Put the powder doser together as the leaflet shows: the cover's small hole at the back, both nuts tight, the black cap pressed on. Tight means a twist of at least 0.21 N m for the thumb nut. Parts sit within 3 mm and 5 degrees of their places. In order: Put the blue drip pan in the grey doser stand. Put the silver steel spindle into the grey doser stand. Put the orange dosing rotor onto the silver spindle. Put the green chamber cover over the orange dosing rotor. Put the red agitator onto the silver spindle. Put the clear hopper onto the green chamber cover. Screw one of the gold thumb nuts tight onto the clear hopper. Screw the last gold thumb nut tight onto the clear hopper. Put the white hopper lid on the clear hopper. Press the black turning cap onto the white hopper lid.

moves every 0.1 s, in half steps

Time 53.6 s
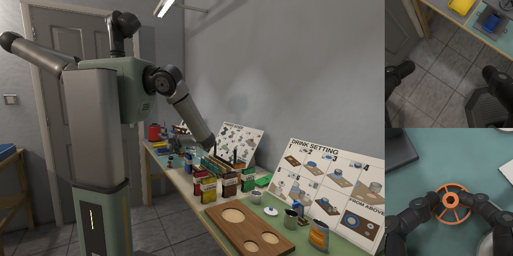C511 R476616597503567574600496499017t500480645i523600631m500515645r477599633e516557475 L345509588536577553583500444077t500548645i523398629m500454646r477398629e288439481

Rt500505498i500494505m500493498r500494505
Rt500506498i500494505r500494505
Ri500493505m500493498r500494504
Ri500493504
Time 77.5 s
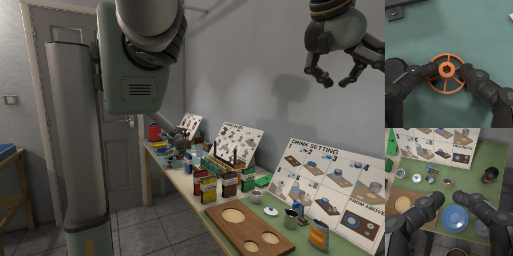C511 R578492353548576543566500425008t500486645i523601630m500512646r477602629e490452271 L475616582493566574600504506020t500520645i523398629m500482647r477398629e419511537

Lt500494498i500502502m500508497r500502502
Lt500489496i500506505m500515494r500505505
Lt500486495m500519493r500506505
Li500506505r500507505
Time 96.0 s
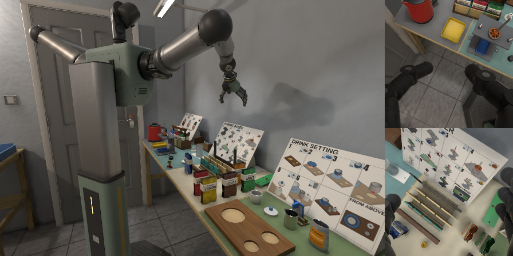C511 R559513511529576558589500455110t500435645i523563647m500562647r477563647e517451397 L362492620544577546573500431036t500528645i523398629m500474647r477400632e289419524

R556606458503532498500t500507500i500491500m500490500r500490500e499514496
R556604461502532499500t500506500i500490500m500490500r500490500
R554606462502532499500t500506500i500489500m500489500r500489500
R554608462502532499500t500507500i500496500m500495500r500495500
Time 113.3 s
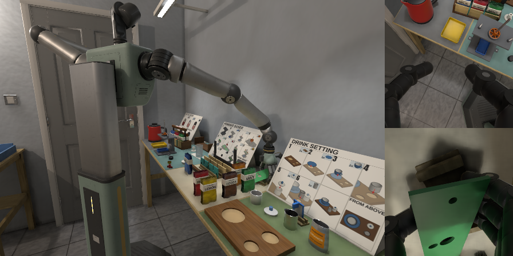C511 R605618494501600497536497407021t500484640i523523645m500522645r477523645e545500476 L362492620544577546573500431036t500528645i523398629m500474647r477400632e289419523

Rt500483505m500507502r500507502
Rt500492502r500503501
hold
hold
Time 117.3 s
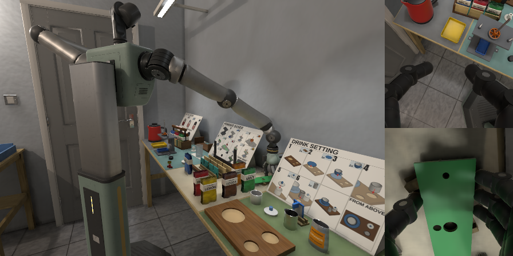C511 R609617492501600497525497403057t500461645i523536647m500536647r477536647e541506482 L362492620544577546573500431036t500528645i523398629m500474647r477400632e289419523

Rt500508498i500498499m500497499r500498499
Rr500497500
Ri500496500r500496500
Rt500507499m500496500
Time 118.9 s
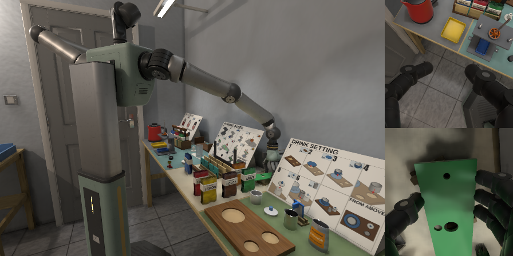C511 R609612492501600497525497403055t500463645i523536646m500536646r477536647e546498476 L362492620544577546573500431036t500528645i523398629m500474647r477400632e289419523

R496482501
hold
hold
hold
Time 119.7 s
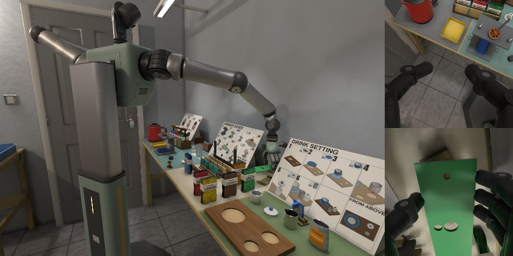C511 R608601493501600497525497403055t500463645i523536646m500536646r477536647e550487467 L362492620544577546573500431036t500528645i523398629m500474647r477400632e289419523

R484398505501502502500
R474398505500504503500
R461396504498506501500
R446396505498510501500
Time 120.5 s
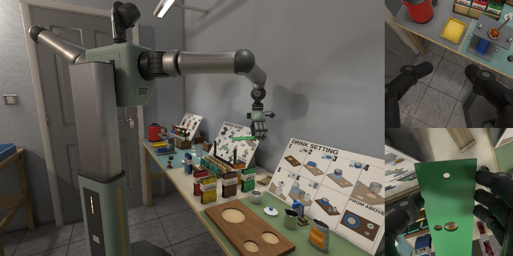C511 R588559499501600498511498401055t500463645i523536646m500536646r477536647e549469441 L362492619544577547573500431036t500528645i523398629m500474647r477400632e289419523

R414456576500524503500
R415470583500526503500
R414474586500526503500e511466559 Le500498500
R414476586500526503500e510458567
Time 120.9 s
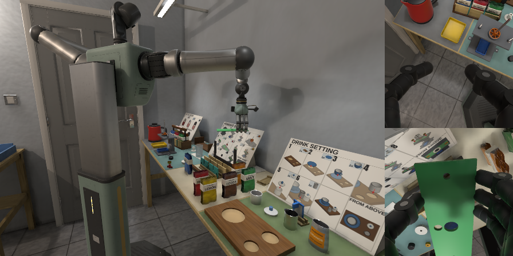C511 R567550519500600498490498401055t500463645i523536646m500536646r477536647e550464449 L362492620544577546573500431036t500528645i523398629m500474647r477400632e289419524

R414476586501526502500e506450575
R415480583500526500500e502454580
R416482585500526500500e497456587
R414486586500526503500e493466592
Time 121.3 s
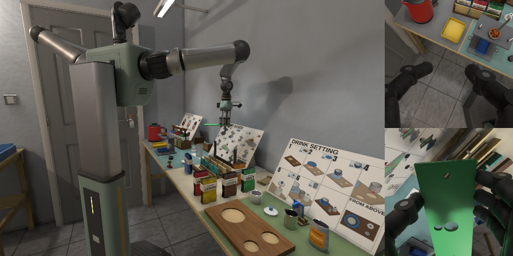C511 R549546537500600498470498404055t500463645i523536646m500536646r477536647e551454466 L362492620544577547573500431036t500528645i523398629m500474647r477400632e289419523

R417488583500526503500e489478590
R413490584501524502500e483476592
R415492583501524502500e476474595
R415494583501526502500e470482597
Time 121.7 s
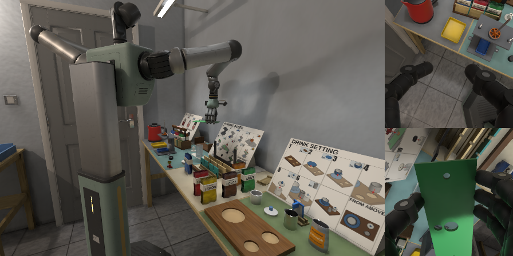C511 R530545556498600498453497412055t500463645i523536646m500536646r477536647e547448487 L362492620544577546573500431036t500528645i523398629m500474647r477400632e289418523

R415496583500526500500e467494594
R415498583500526500500e460500597
R413498581503524500500
R413496577503524500500
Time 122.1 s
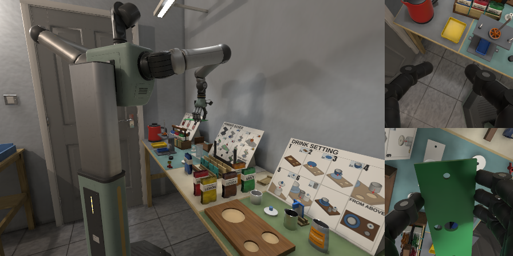C511 R511545575498600499437497422055t500463645i523536646m500536646r477536647e539448507 L362492620544577546573500431036t500528645i523398629m500474647r477400632e289418523

R409496572501522502500e441500586
R406496572501522502500e430486584
R402498570503522500500e428492578
R410498559503518500500
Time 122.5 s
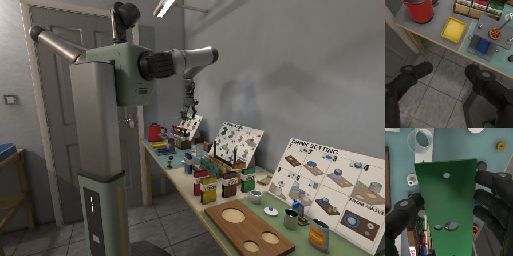C511 R489545591497600500425497434055t500463645i523536646m500536646r477536647e524446526 L362492620544577546573500431036t500528645i523398629m500474647r477400632e289419523

R445498533500510500500
R484498509
hold
R505498494
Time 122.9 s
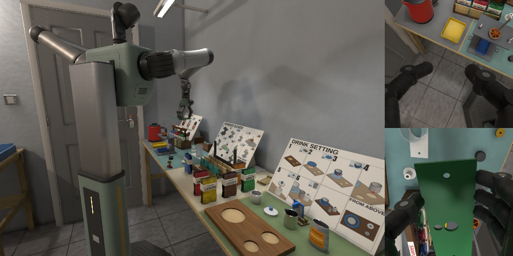C511 R485545594497600499423497436055t500463645i523536646m500536646r477536647e519447531 L362492620544577546573500431036t500528645i523398629m500474647r477400632e289419523

R501498494501500502500
hold
R490492503500502500500
R472480513502504499500
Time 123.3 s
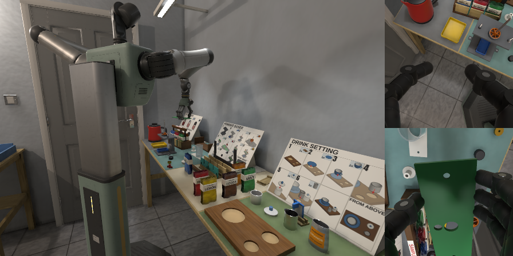C511 R483544594497600499422497437055t500463645i523536646m500536646r477536647e518447531 L362492620544577546573500431036t500528645i523398629m500474647r477400632e289419523

R451470524503508500500e457480526
R427464536501512502500e433470537
R410468544501516502500
R403478547500516500500
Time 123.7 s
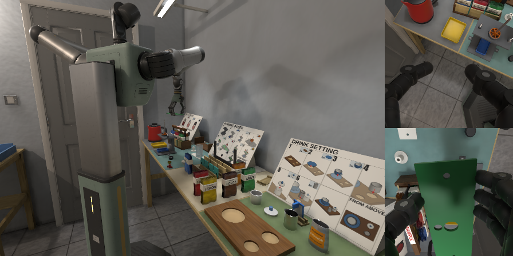C511 R466537603496600500416497445055t500463645i523536646m500536646r477536647e506443538 L362492620544577546573500431036t500528645i523398629m500474647r477400632e289419523

R406500547500516500500
R409524545501514502500
R427538536501512502500
R449540525503510500500
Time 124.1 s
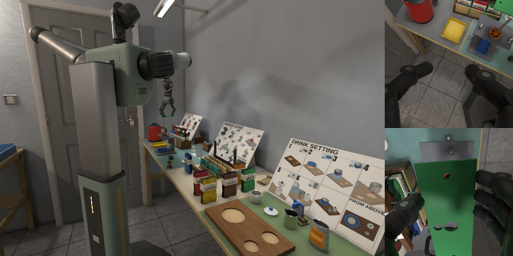C511 R448543613495600500411496454055t500463645i523536646m500536646r477536647e487449548 L362492620544577546573500431036t500528645i523398629m500474647r477400632e289419523

R471528511503506500500
R490510503
hold
R502498496
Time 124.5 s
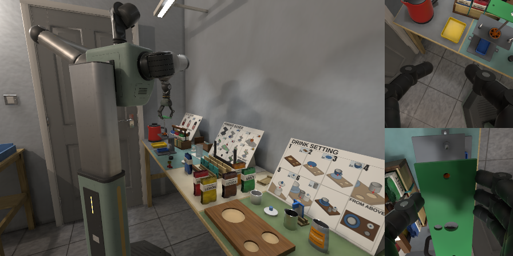C511 R445546614495600501411496455055t500463645i523536646m500536646r477536647e483452549 L362492620544577546573500431036t500528645i523398629m500474647r477400632e289418523

hold
hold
hold
R502498496
hold
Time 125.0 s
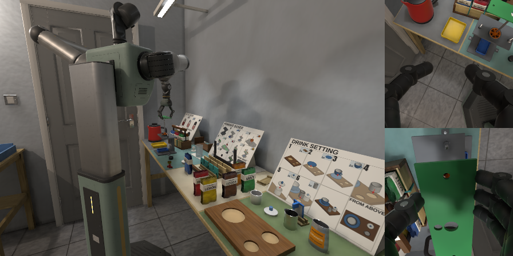C511 R445546614495600501411496455055t500463645i523536646m500536646r477536647e483452549 L362492620544577546573500431036t500528645i523398629m500474647r477400632e289419523

hold
hold
hold
R501510492
R499522488
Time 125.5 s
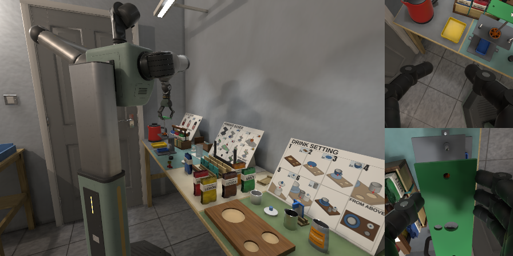C511 R446547614495600501411496455055t500463645i523536646m500536646r477536647e484453549 L362492620544577546573500431036t500528645i523398629m500474647r477400632e289419523

R500528490
R501526494500500500500
R502524496
R500526497
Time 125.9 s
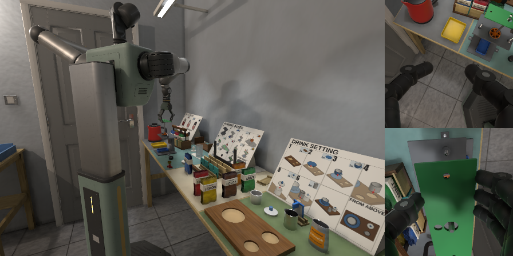C511 R445553613495600501411496455055t500463645i523536646m500536646r477536647e484457550 L362492620544577546573500431036t500528645i523398629m500474647r477400632e289419523

R502540496
R502558496
R502564496
R500562497
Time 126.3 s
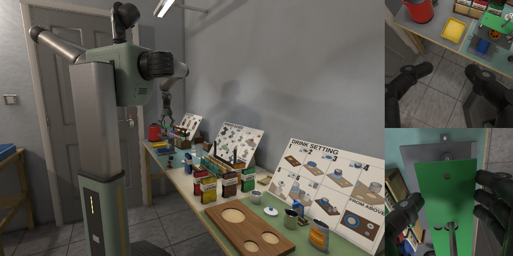C511 R446566613495600501411496455055t500463645i523536646m500536646r477536647e482464551 L362492620544577546573500431036t500528645i523398629m500474647r477400632e289419523

R500552497
R500536497
R501518494
hold
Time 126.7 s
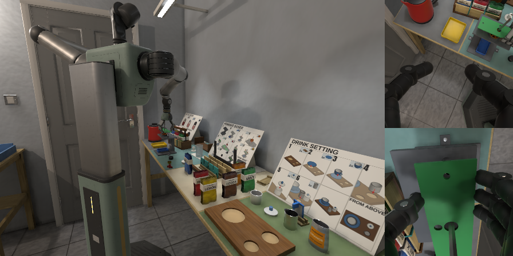C511 R445573613495600501411496455055t500463645i523536646m500536646r477536647e481470551 L362492620544577546573500431036t500528645i523398629m500474647r477400632e289419523

hold
hold
R500500500500502500500
R498504501500504500500
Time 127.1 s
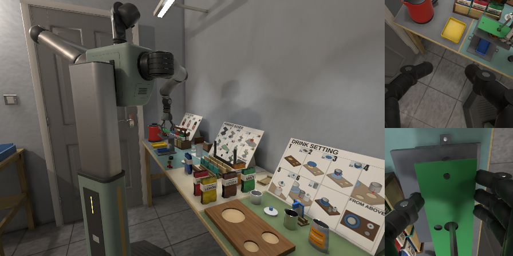C511 R445573614495600501410496456055t500463645i523536646m500536646r477536647e480470551 L362492620544577546573500431036t500528645i523398629m500474647r477400632e289419523

R499506498
R499506496
R499506496500500500500
R500506497
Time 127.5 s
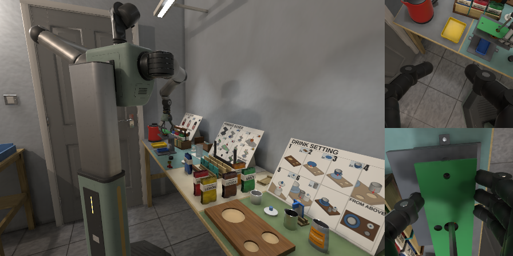C511 R445575614495600501410496457055t500463645i523536646m500536646r477536647e479472551 L362492620544577546573500431036t500528645i523398629m500474647r477400632e289419523

R502506496
R500506497
hold
hold
hold
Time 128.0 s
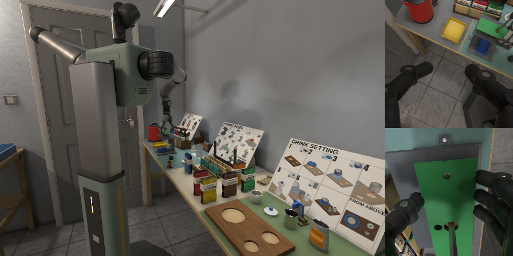C511 R445577614495600501410496457055t500463645i523536646m500536646r477536647e478473551 L362492620544577546573500431036t500528645i523398629m500474647r477400632e289419523

R502502496
R502504496
R502506496
R500506497
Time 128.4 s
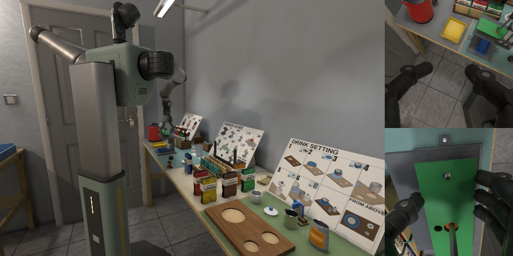C511 R445578614495600501410496457055t500463645i523536646m500536646r477536647e478473551 L362492620544577546573500431036t500528645i523398629m500474647r477400632e289419523

hold
hold
hold
R501498494
hold
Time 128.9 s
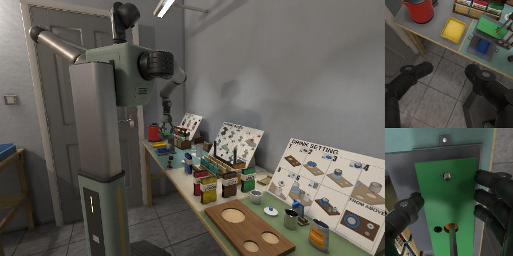C511 R445578613495600501410496457055t500463645i523536646m500536646r477536646e479474551 L362492620544577546573500431036t500528645i523398629m500474647r477400632e289419523

hold
hold
R500498497
R499496498500502500500
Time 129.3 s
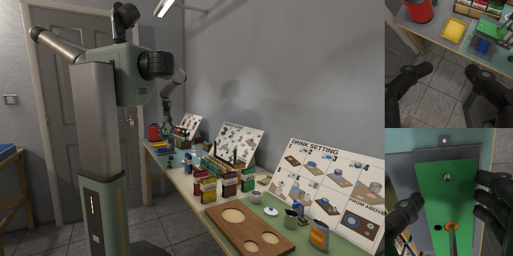C511 R445578613495600501410496457055t500463645i523536646m500536646r477536646e478474551 L362492620544577546573500431036t500528645i523398629m500474647r477400632e289419523

hold
R499498496
Re494494499
R501498494500498500500
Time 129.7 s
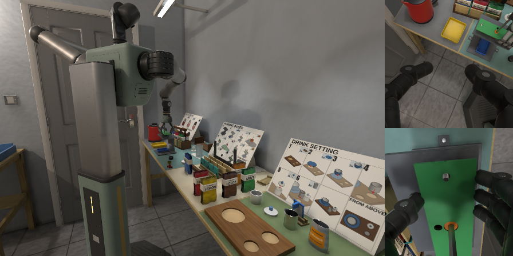C511 R445578613495600501409496458055t500463645i523536646m500536646r477536646e478473551 L362492620544577546573500431036t500528645i523398629m500474647r477400632e289418523

hold
R504498495
R505498496503502500500
hold
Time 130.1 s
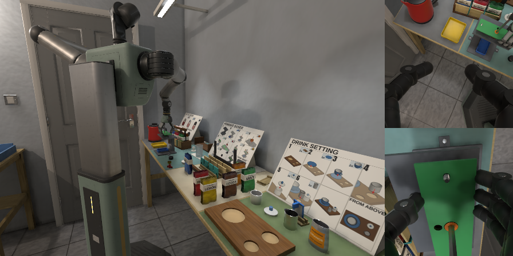C511 R445578613495600501410496457055t500463645i523536646m500536646r477536646e479473551 L362492620544577546573499431036t500528645i523398629m500474647r477400632e289418523

R502496499500500500500
R500496500
R497498500500498500500
hold
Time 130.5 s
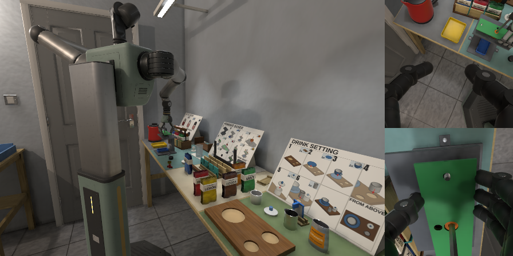C511 R445578614496600501410496457055t500463645i523536646m500536646r477536647e478473551 L362492620544577546573500431036t500528645i523398629m500474647r477400632e289418523

R498498494500502500500
hold
R502498493
hold
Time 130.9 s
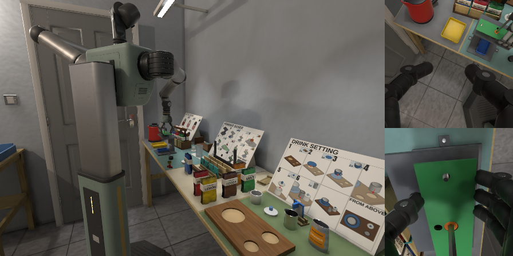C511 R445578613496600501410496458055t500463645i523536646m500536646r477536647e478473551 L362492620544577546573500431036t500528645i523398629m500474647r477400632e289418523

R502498496
R502498499
hold
hold
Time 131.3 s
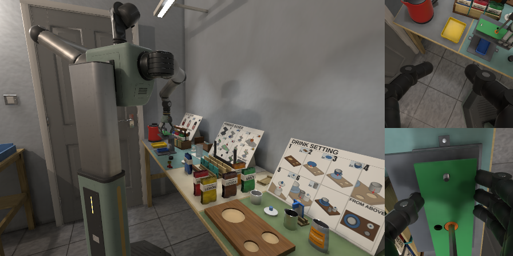C511 R445578613496600501410496458055t500463645i523536646m500536646r477536647e478473551 L362492620544577546573500431036t500528645i523398629m500474647r477400632e289418523

hold
R502504496
R502510496
R500510497
R500508497
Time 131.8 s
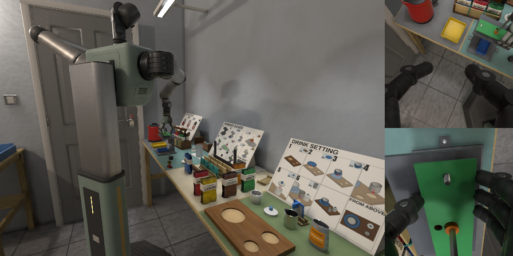C511 R445580613496600501410496458055t500463645i523536646m500536646r477536647e477474551 L362492620544577546573500431036t500528645i523398629m500474647r477400632e289418523

hold
R500500497
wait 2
R501500494
R501502494
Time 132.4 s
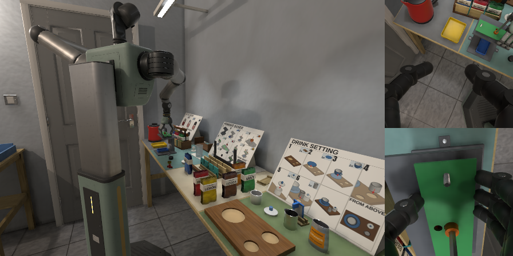C511 R445581613496600501410496458055t500463645i523536646m500536646r477536647e477475551 L362492620544577546573500431036t500528645i523398629m500474647r477400632e289418523

R502502496501500502500
hold
hold
hold
Rt500510498i500494499m500494499r500494499
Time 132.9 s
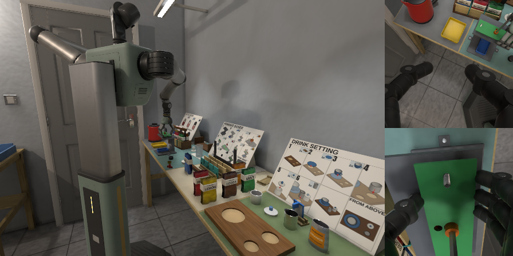C511 R445581613495600501410496457056t500463645i523536646m500536646r477536646e478475551 L362492620544577546573500431036t500528645i523398629m500474647r477400632e289418523

Rt500503500i500498500m500498500r500498500
Rt500499500i500501500m500501500r500501500
hold
Rt500499500i500501500m500501500r500501500
Rt500499500i500501500m500501500r500501500
Rt500497500i500503500m500503500r500503500
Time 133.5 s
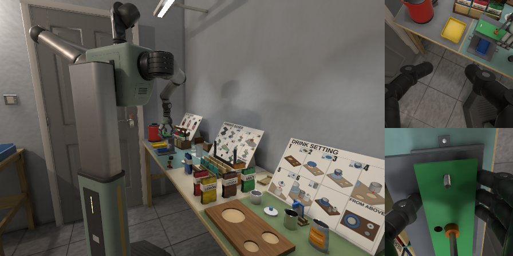C511 R445581613495600501410496458059t500461645i523538646m500537647r477537647e478475551 L362492620544577546573500431036t500528645i523398629m500474647r477400632e289418523

Rt500493500i500506500m500506500r500507500
R499498496t500491500i500509500m500509500r500509500
Rt500492500i500508500m500508500r500508500
hold
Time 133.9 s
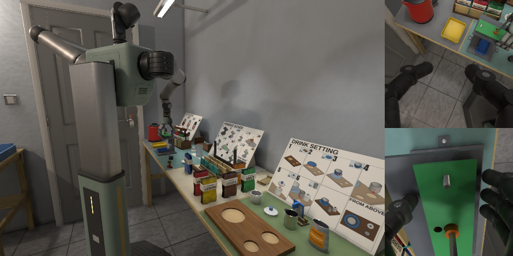C511 R445581613495600501410496458074t500453645i523545647m500545647r477546647e478475551 L362492620544577546573500431036t500528645i523398629m500474647r477400632e289418523

Rt500497500
hold
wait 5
R502492496
R504466495
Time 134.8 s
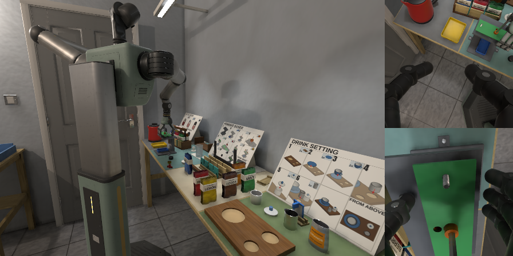C511 R445581613495600501410496457079t500451645i523547646m500547647r477548647e478475551 L362492620544577546573500431036t500528645i523398629m500474647r477400632e289418523

R504434492
R509406478
R517392465500502500500
R536396451503520500500
